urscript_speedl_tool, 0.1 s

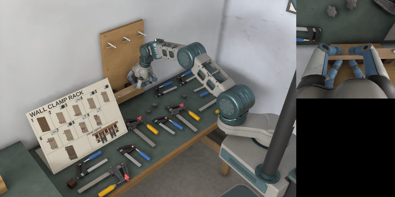R -50 986 1412, -22 95 24, -97 -24 6, 34, tips 0 -26 156, 26 0 157, 0 27 156, -28 0 156. Base. Camera 1119, 0 61 79, 100 0 0

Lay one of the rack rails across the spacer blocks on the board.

speedl(in_tool([-0.005, 0.006, -0.077, 0.00, 0.00, 0.00]), a=5)
rq_move(199)
set_thumb([0.000, 0.000, 0.000])
set_index([0.014, 0.000, 0.011])
set_middle([0.000, 0.000, 0.000])
set_ring([0.000, 0.000, 0.000])
set_base([0.000, 0.000, 0.00])
